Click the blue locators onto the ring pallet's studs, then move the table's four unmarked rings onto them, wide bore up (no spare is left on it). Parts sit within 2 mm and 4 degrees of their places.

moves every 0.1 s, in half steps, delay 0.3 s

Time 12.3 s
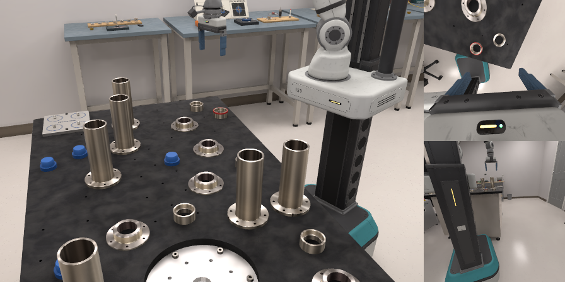C528 R498595625500600500435500576110e569478610

hold
B500500502
B498500506
B496500513
B494500523
B493500532
R500500497 B491500541
B489500550
B487500558
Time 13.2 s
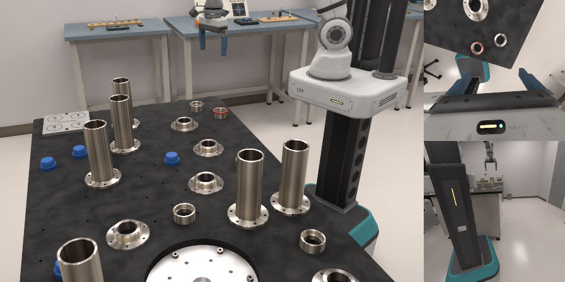C528 R499595623500600500433500574110e570478611

B486500566
B484500575
B482500584
R500500500 B481500593
B481501602
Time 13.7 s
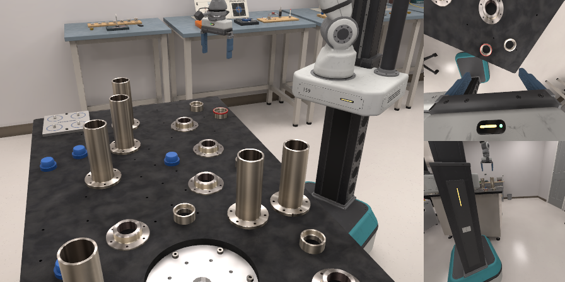C528 R502595612500600500424500565110e575478609

B479499608
R500500500500498500500 B476498615
B477500616
B476500624
B474497630
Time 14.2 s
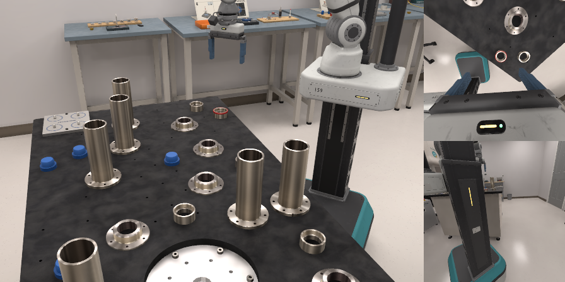C528 R512595594500600500412500547110e582478608

B474499632
B475501633
B472497637
B471495640
B474502629
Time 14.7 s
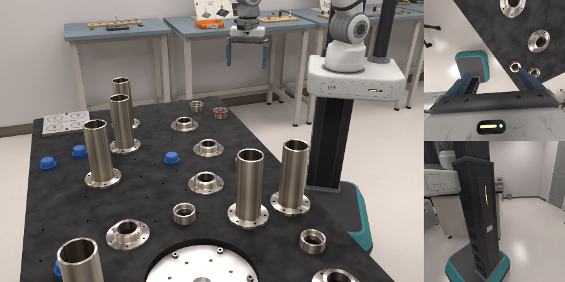C528 R530595574500600500402500519110e593478607

B473500633
B470494629
B473500621
B474503622
B473498621
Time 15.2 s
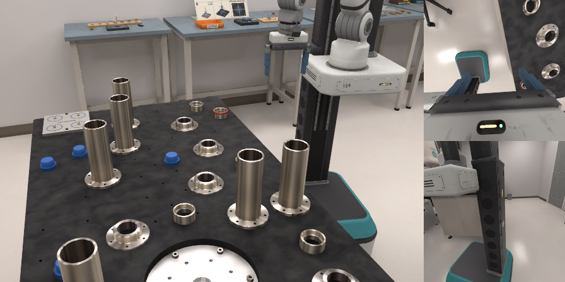C528 R558595556499600500401499484110e606478609

B474499618
B478504610
B477500612
B478498608
B482503598
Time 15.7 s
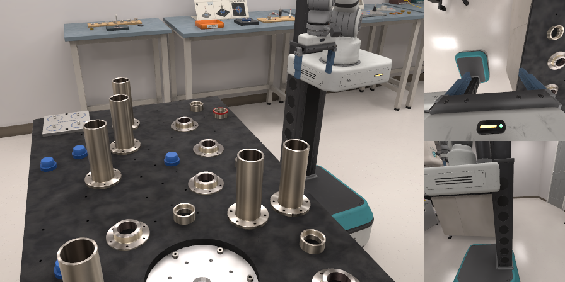C528 R582595552500600500410500457110e615478616

R512500498 B484503594
B483499585
R483500501 B486501578
B489503570
B489501563
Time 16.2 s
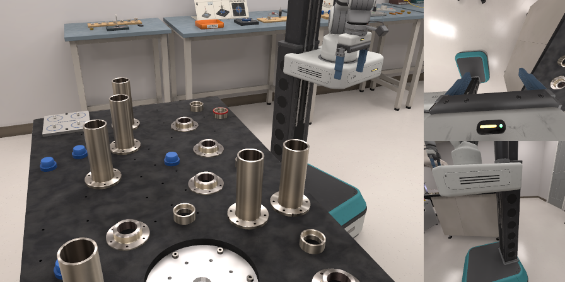C528 R608595552499600500424499436110e622478623

R492502499 B490500556
B493502547
R506500501500502500500 B494502541
B496501532
hold
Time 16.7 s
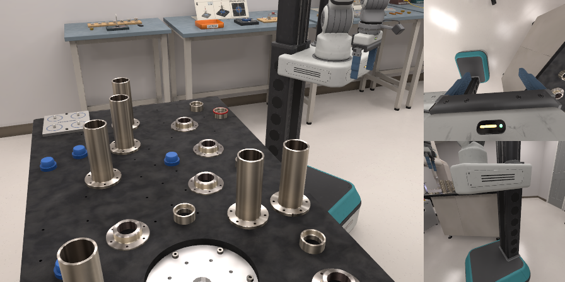C528 R619595555500600500434500425110e625478628

B498502517
B493502514
R493498501 B488502516
B483502520
R503500500 B479501527
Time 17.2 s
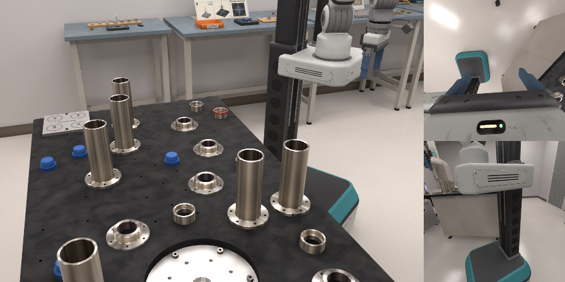C528 R626595557500600500437500422110e626478630

B474501534
B469500540
R497498503 B464499547
B459499552
B455498556
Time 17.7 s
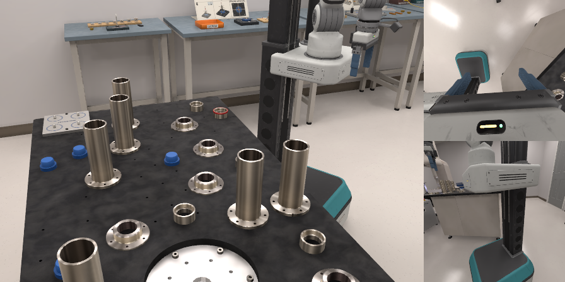C528 R618595564500600500438500421110e619478636

R500500500 B452497559
B449496562
B445495563
B442494564
B441494563
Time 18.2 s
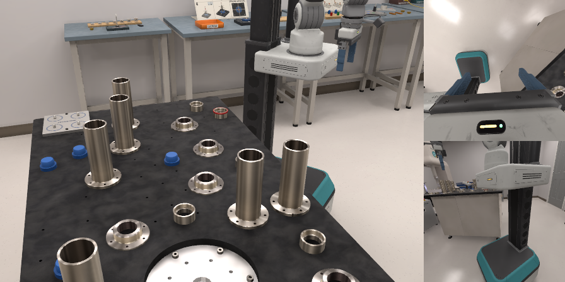C528 R611595578500600500445500416110e606478649

B439493563
B438491563
B437491561
B438492556
B438491553
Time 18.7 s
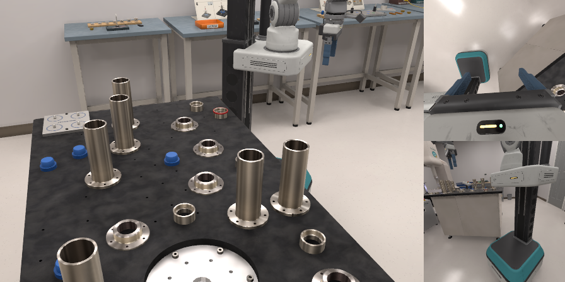C528 R601595596500600500458500409110e586478665

B438491550
B440492545
B441492540
R499500498 B444492534
B447493528
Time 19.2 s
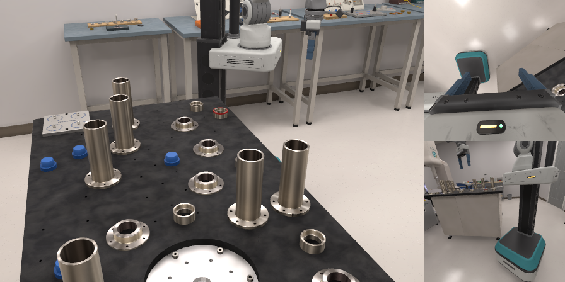C528 R589595615500600500474500404110e563478681

R500500500 B450494524
B454494521
B457494519
B462494517
B466494515
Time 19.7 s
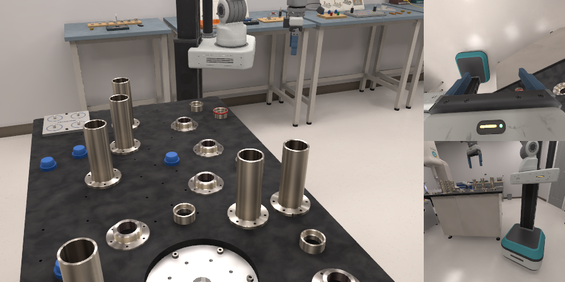C528 R575595629500600500487500401110e540478691

R499500498 B471494512
B475495507
B480495502
B486495500
B491495499
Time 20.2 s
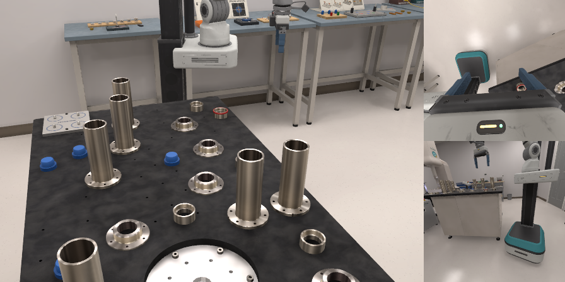C528 R564595637500600500495500400110e523478696

B497494499
hold
hold
hold
hold
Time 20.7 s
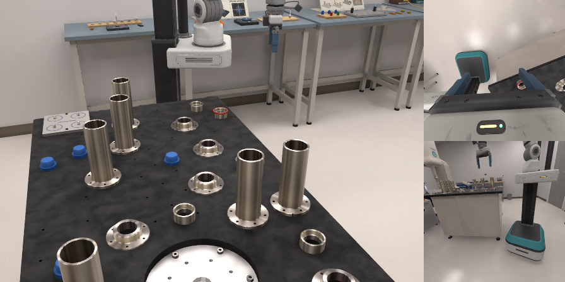C528 R558595638500600500496500400110e516478697

B499500500
B497500502
B494500504
B490500508
B485500512
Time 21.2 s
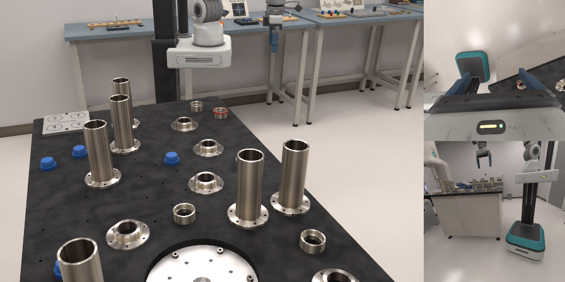C528 R558595638500600500496500400110e515478697

B479500516
B474500518
B469500520
B465501521
B460501523
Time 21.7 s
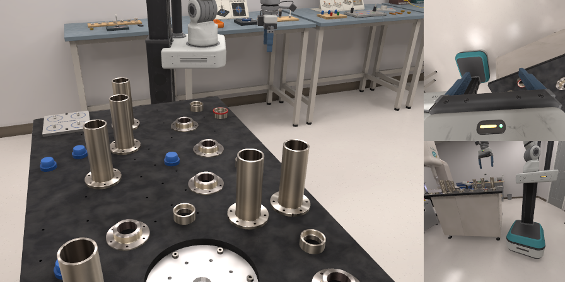C528 R553595640500600500499500400110e509478698

R500500500 B456501528
B453501532
B450500535
B447500539
B444500542
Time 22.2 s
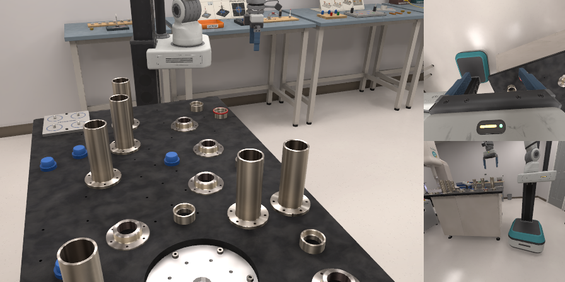C528 R539595645500600500505500400110e493478700

R498500501 B443499546
B441498549
B440497552
B438497552
B438497551
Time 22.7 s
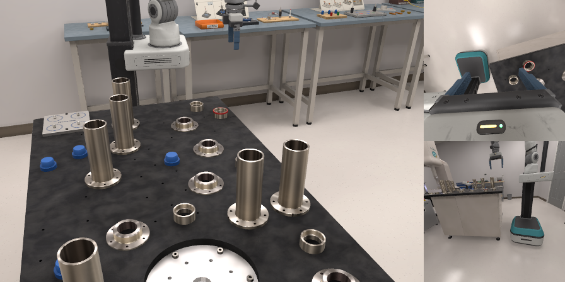C528 R518595650500600500514500401110e468478700

B438496551
B438495550
B438495550
B439495547
B441495545
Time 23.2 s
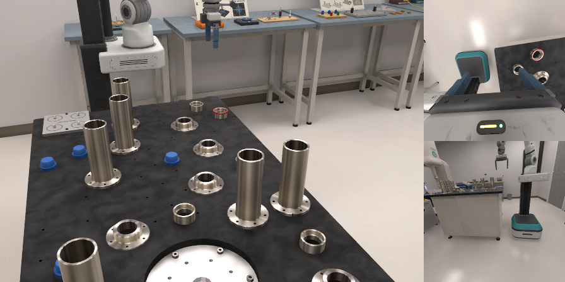C528 R496595656500600500527500404110e440478699

B443494543
B445494540
B448494536
B450494530
R502500499 B453494524
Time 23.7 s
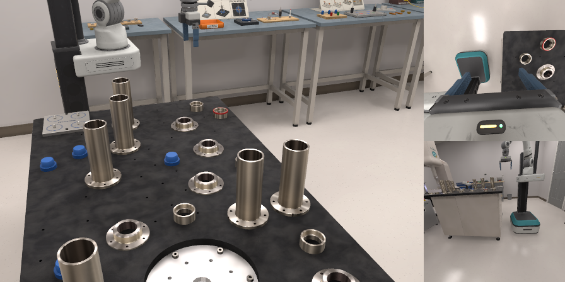C528 R474595660500600500539500408110e413478695

B457494520
B461495516
B464495512
B469495509
B473495508
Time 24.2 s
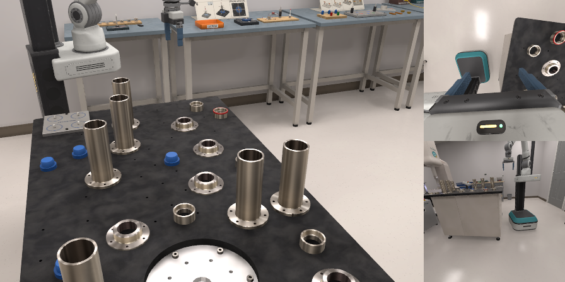C528 R457595663500600500550500413110e391478690

B478495506
B482495503
B487495502
B492495501
hold
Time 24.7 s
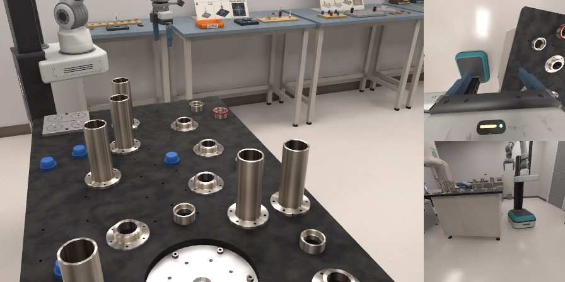C528 R446595661500600500554500416110e379478685

hold
hold
R484500480500508500460 B500500500
R468500457500516500460
R450506435500524500460
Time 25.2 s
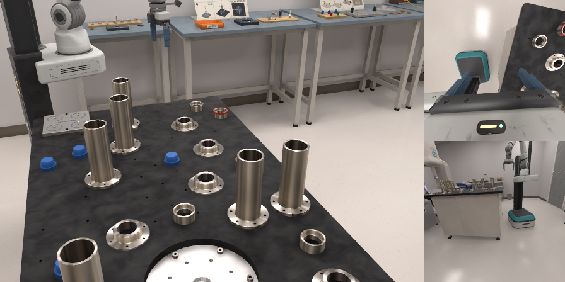C528 R444595660500600500554500416110e376478684

R439512421500530500460
R433518413500534500464
R433520410500534500500
R432522409498532501500
R430522410498532501500
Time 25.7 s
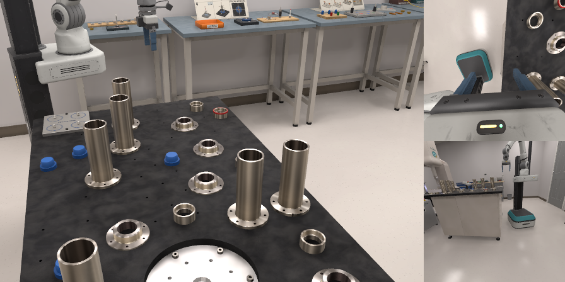C528 R434596646501600500537500407081e372477680

R430524410498532501500
R432522409498532501500
R433522407498530501500
R433522407500530503500
R435522406500530503500
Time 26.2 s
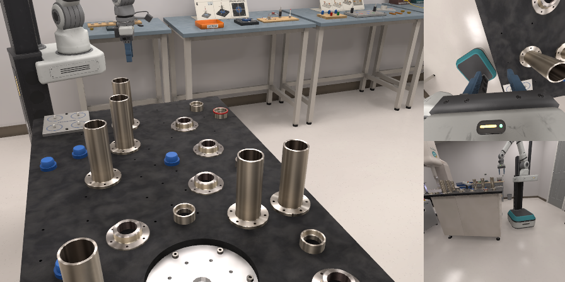C528 R416602623501600500509500400058e368479670

R436522405498528501500
R444524401498528501500
R450524399498528501500
R464530395500528500500
R476536391500526500500
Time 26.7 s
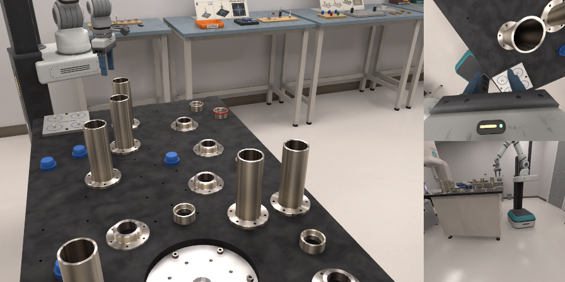C528 R400608599500600500484500401058e366483657

R486542390498526501500
R490544392498526501500
R492546394498526501500
R492546394497524500500
R496548393497524500500
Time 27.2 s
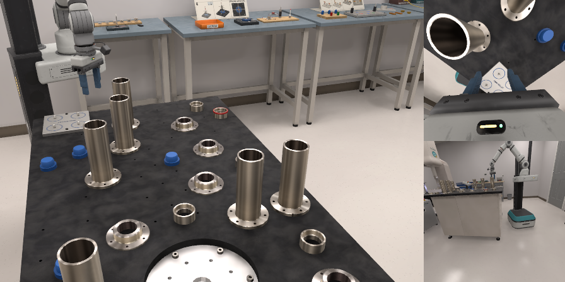C528 R392616572500600501460501408058e366494637

R497548394498524501500
R497548397500522500500
R495546401499520498500
R496542416497518500500
R499536434498514501500
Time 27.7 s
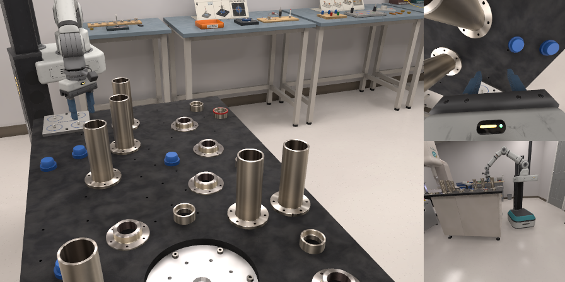C528 R391628545499600501442500419058e367514618

R500526456498510501500
R500520472499506498500
R500512484499504498500
R501506492
hold
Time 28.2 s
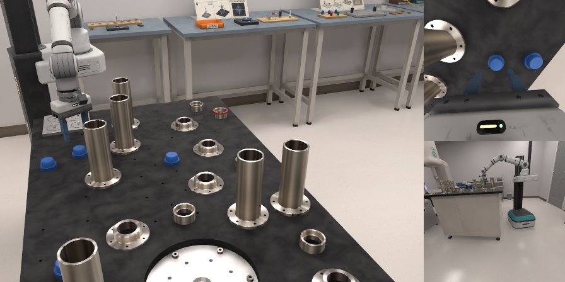C528 R390637527499600500432500427058e367534607

hold
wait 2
R503512500
R504524499
R504536499
R502538499
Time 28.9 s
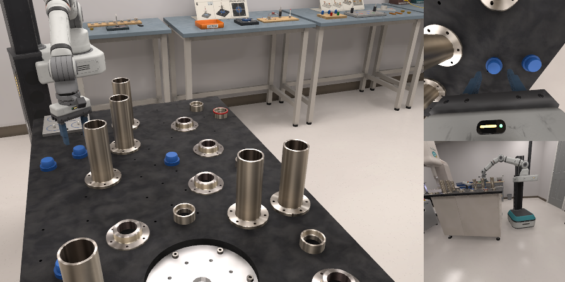C528 R390638526500600500431500428058e367537605

R500532500
R500522500500500500460
R500514500500500500460
R500508500500500500460
R500502500500500500460
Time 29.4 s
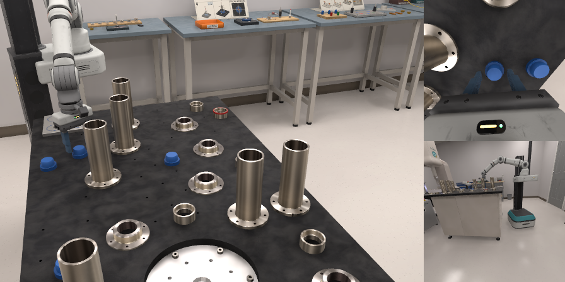C528 R390646526500600500431500428058e368543604

R500500500500500500460
R500500500500500500462
hold
hold
hold
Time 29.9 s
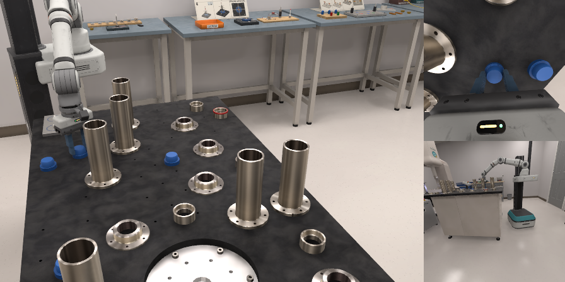C528 R390648526500600500431500428038e368544603

R500478503500502500500
R498456510500504500500
R493440529498512501500
R487442551500518500500
R480442568500522500500
R472446577500524500500
R467460586501524502500
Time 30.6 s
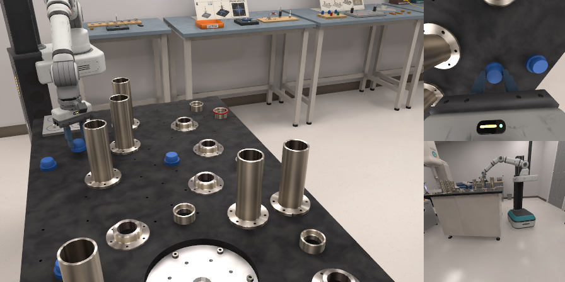C528 R390641528500600500428500430037e367537606

R465476590503524500500
R468494595503526500500
R470504596500526500500
R471512598500524500500
R474514593500524500500
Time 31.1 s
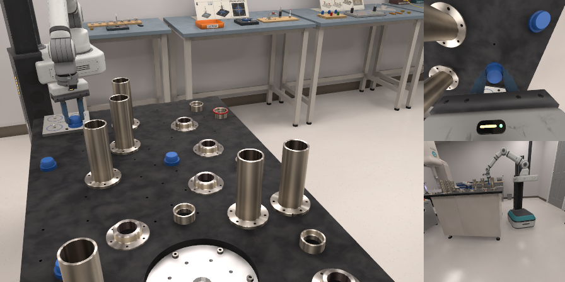C528 R383630548500600500415500447037e363513617

R478516582503522500500
R483516565503516500500
R488516546501512502500
R491516528500508500500
R497510513500504500500
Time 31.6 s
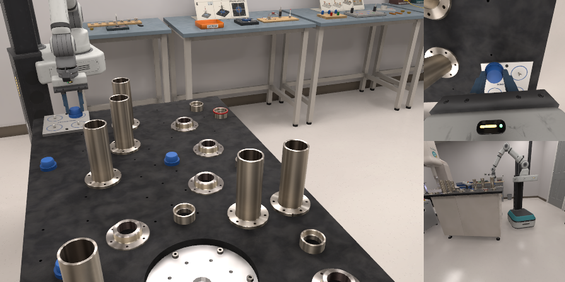C528 R376633571500600499406500466037e360501627

R498506507500502500500
hold
hold
hold
R502510499
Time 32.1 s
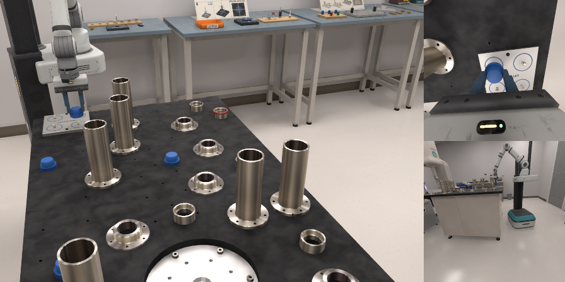C528 R374636578500600500404500472037e360500628

R503522500
R503530500
R501528502
R500524500
R500524500
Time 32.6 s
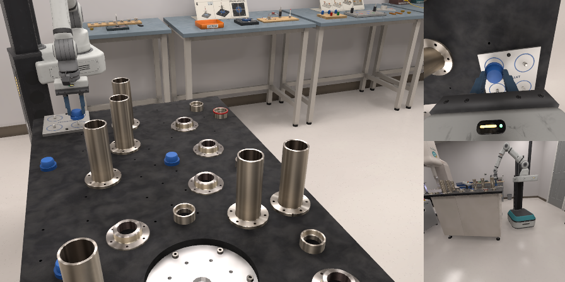C528 R374639578500600500404500472037e360502627

R500526500
R500526500
R500526500
R500532503
R500534503
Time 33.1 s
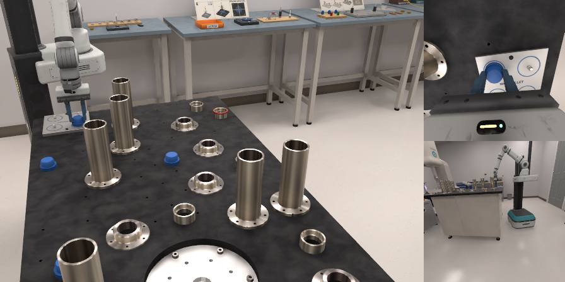C528 R374645578500600500404500472037e362506623

R500532503
hold
hold
R500514500
R500500500
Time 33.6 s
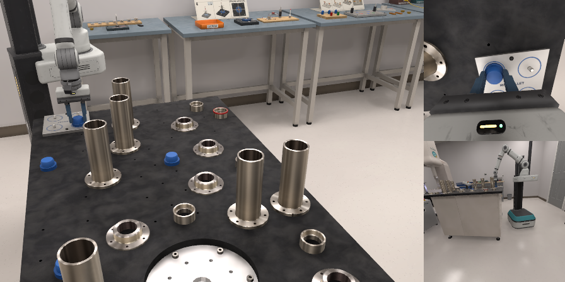C528 R374646578500600499404500472038e362507622

R500496500
R500492500
hold
hold
R500492500500502500520
hold
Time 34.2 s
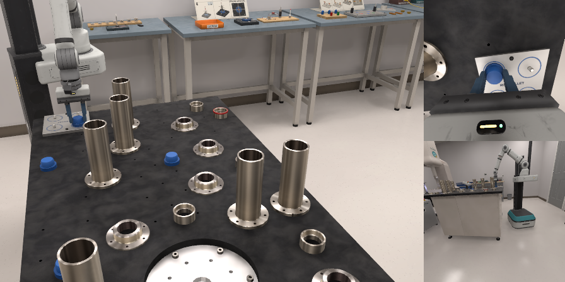C528 R374646578500600500404500472037e362507622

hold
hold
hold
hold
R499490498
R499470493500498500500
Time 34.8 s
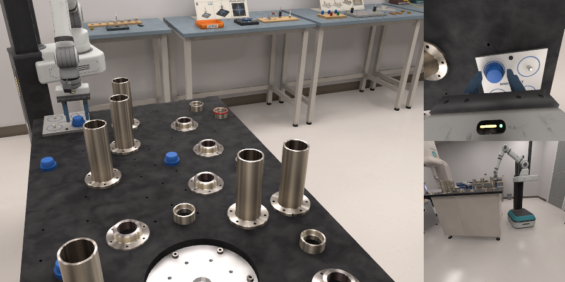C528 R374645578500600499404500473057e362506623

R500456472500496500500
R500456443500494500500
R501466415500492500500
R501472402499492498500
R502478398496492498500
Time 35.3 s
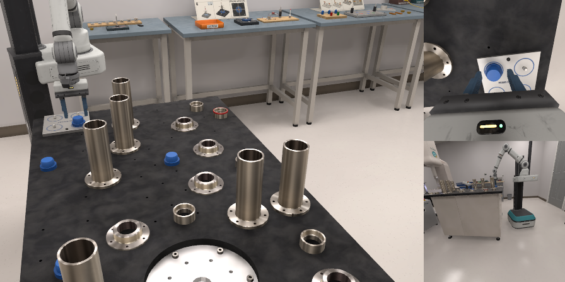C528 R374639574500600499404500471057e361504625

R504480397494492499500
R504486394494490499500
R503490392493490498500
R499498393492492496500
R496504393491492495500
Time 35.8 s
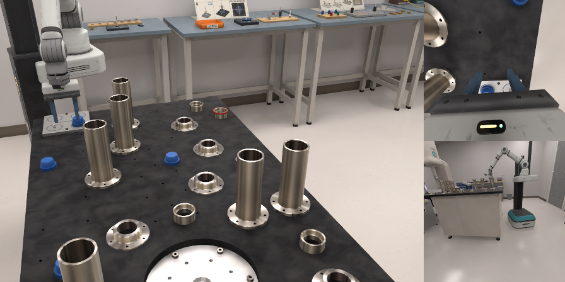C528 R375632549501600497407500464057e359510619

R491512397489492496500
R489516401489494496500
R489518414489494496500
R491518428492496496500
R491516448493496498500
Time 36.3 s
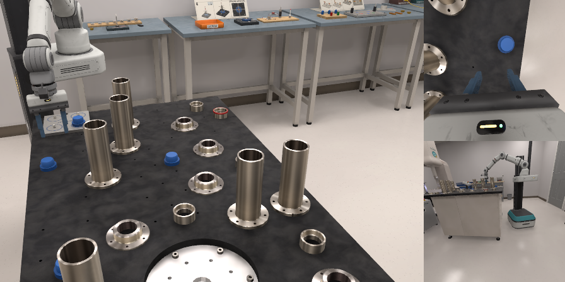C528 R374633522504599491410500457057e357526608

R496514467493498498500
R499512480496498498500
R500508490
hold
hold
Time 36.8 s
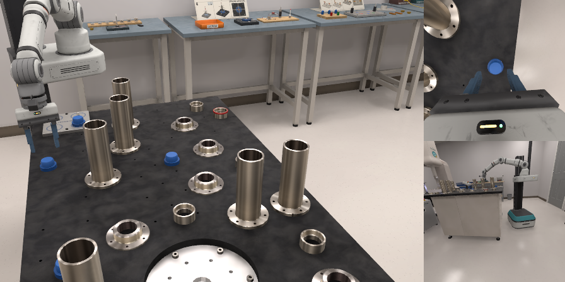C528 R372637508507599485411500454057e355542601

hold
hold
R500512500
R500526500
R500538500
R499538498
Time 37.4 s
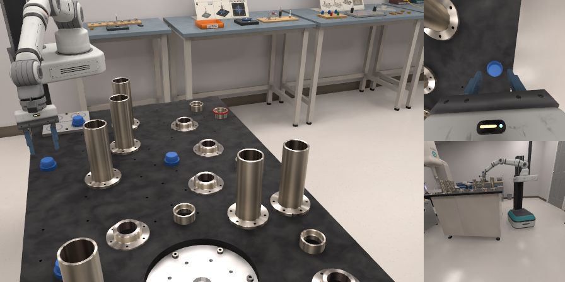C528 R372638507508599485411500454057e355544600

R500530500
R500524500499500498460
R500514500499500498460
R498508501500500500460
hold
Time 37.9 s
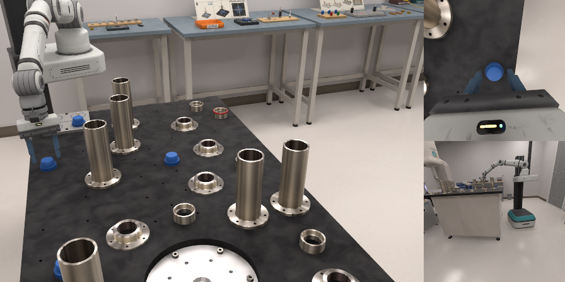C528 R372646507508599485411500454057e355549599

R500502500500500500460
R500500500500500500461
hold
hold
hold
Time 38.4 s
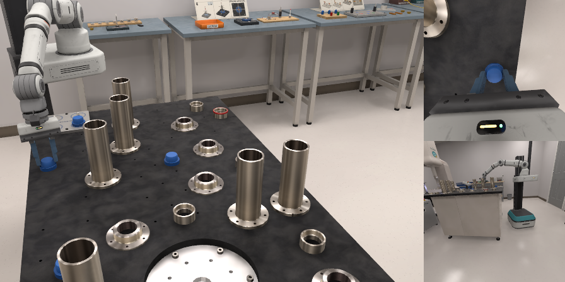C528 R372648507508599485411500454038e355550599

R500478503
R498456510
R490440529
R483444549500498500500
R477446564
R476450576
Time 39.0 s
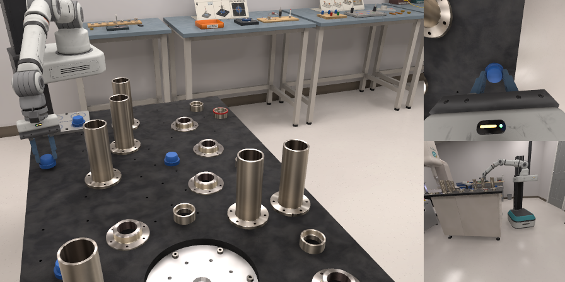C528 R371644507508598485411500454037e355546600

R475460584501498502500
R476470591
R475484597
R475494603502498499500
R474502605
